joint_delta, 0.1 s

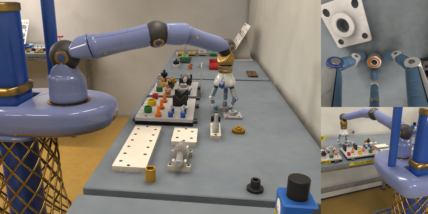R joints -9 73 43 45 -43 73 -101, 645 256 4, 0 0 -100, -77 64 0, 46, tips 0 -31 147, 27 16 147, -27 16 147. Torso joints 529. Base. Camera 578 -1182 446, -14 94 -30, 99 14 -1

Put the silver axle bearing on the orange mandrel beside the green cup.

R498504499496500498499501t500501500i500500500m500500500 B500500500
